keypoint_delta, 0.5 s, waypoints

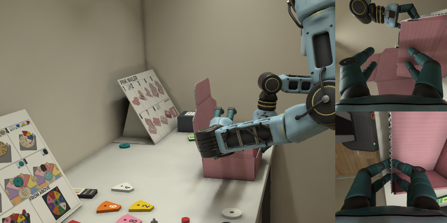R 302 408 1348, -10 99 3, -94 -11 32, 0, tips 18 -7 129, 19 6 128, -19 6 128, -19 -6 129. L 166 293 1196, 32 6 95, -2 100 -6, 69, tips 19 42 131, 19 -43 131, -19 -42 131, -19 42 131. Base. Camera 1263, -1 20 98, 100 4 0

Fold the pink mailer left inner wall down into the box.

R500503500500500499500500499t500517491i501471479m501470478r501531477 L527558481498492502497501499t500500500i500500501m500500500r500500500 B500500500
